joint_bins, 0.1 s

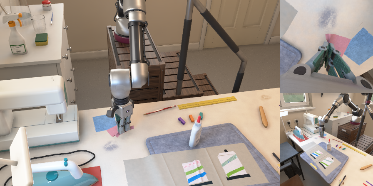R joints -84 54 80 3 42 56, 394 591 42, -3 8 -100, 43 -90 -8, 2. Camera 501 1416 911, -16 -76 -63, -98 19 2

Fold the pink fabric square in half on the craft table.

132 122 139 143 115 111 12
